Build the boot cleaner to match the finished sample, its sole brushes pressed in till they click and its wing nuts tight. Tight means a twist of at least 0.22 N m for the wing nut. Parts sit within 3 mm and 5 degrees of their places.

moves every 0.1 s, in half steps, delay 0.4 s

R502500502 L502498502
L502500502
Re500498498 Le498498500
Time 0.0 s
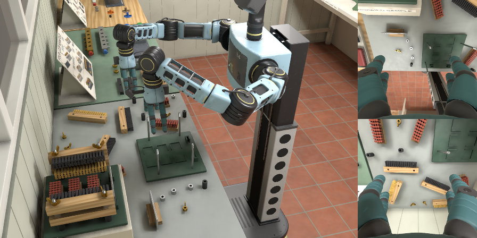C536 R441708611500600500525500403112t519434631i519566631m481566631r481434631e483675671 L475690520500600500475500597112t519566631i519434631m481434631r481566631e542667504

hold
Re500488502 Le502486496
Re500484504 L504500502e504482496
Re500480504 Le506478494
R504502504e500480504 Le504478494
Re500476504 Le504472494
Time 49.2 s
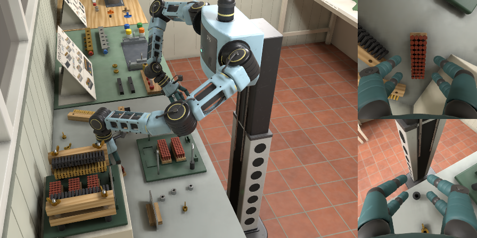C536 R502754639568571480473500404034t519475631i519525631m481526631r481474631e475666707 L425756534500600500562500421057t519537631i519464631m481463631r481537631e497684511

L504546498
L504536500
L502526500
hold
hold
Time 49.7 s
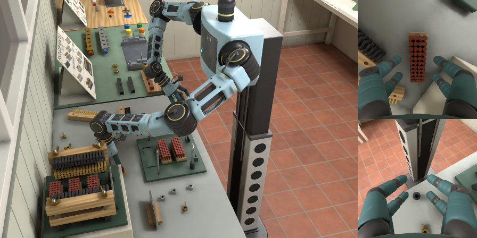C536 R502754639568571480473499404034t519475631i519525631m481526631r481474631e475667707 L425760533500600500562500421057t519537631i519464631m481463631r481537631e497685513

hold
hold
hold
hold
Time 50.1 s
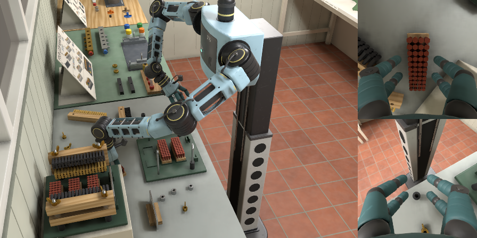C536 R502754639568571480473499404034t519475631i519525631m481526631r481474631e475667707 L425765533500600500562500421057t519537631i519464631m481463631r481537631e497687515

L504498498
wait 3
Lt500494500i500506500m500506500r500494500
Lt500488500i500512500m500512500r500488500
Lt500488500i500512500m500512500r500488500
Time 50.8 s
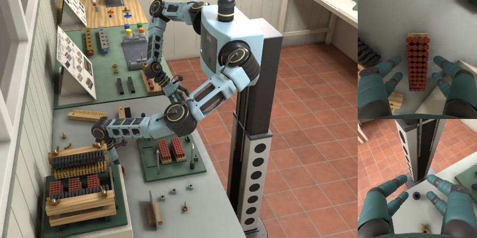C536 R502754639568570480473499404034t519475631i519525631m481526631r481474631e475667707 L426766533499600500562500421057t519537631i519464631m481463631r481537631e497687515

Lt500489500i500512500m500512500r500488500
Lt500496499i500506498m500506498r500494498
Lt500489497i500517495m500517495r500483495
Lt500481492i500529487m500528488r500472488
Lt500477490i500534483m500533484r500467484
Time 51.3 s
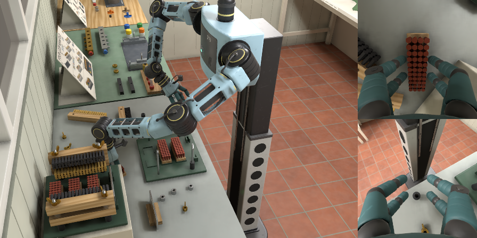C536 R502754639568570480473499404034t519475631i519525631m481526631r481474631e475667707 L426766533499600500562500421035t519525631i519474632m481473632r481526631e497687515

Lt500478491
L504492498
L504482498
L502466498
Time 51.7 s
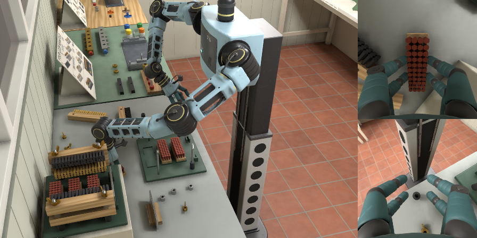C536 R502754639568570480473500404034t519475631i519525631m481526631r481474631e475667707 L426766533499600500562500421029t519522630i519477631m481477631r481522631e497687515

L502454500
L502444500
L504444500
L504460500
